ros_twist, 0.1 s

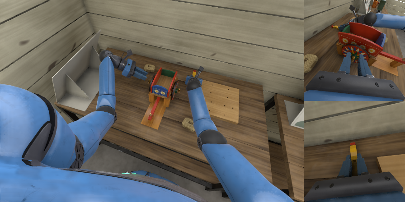R 816 0 23, 87 5 -50, 6 -100 0, 19. L 618 272 125, 22 -84 -50, -97 -26 -1, 24. Base. Head 21 55. Camera 98 26 691, 53 21 -82, 36 -93 0

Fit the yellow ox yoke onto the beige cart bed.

right_twist: {linear: {x: -0.010, y: -0.007, z: 0.054}, angular: {x: 0.14, y: 0.01, z: -0.04}}
right_gripper: {position: 0.000}
left_twist: {linear: {x: 0.000, y: 0.000, z: 0.000}, angular: {x: 0.00, y: 0.00, z: 0.00}}
left_gripper: {position: 0.024}
cmd_vel: {linear: {x: 0.000, y: 0.000}, angular: {z: 0.00}}
head: {pan: 0.00, tilt: 0.00}
